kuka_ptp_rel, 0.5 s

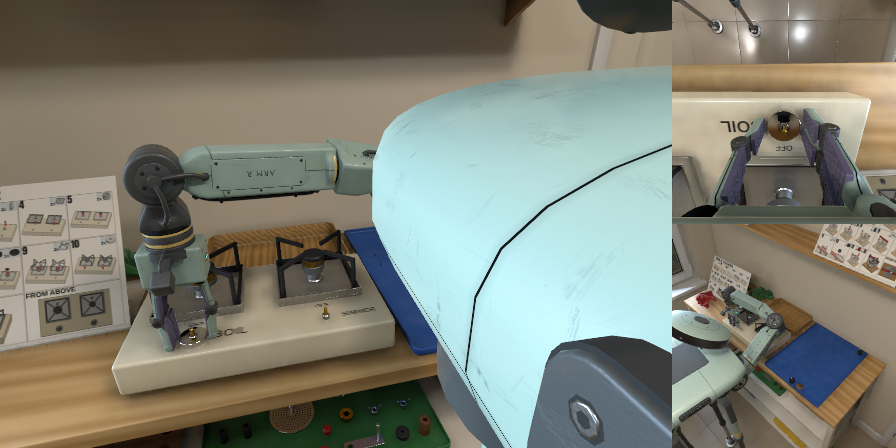R joints -2 112 -80 101 -66 95 -77, 490 397 84, 0 0 -100, -5 100 0, 47. Torso joints 582. Base. Camera 6 233 443, 91 -13 -39, -15 -99 -4

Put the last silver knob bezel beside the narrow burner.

PTP_REL {A1 -0.09, A2 0.62, A3 0.73, A4 -0.82, A5 0.69, A6 0.86, A7 -0.30}
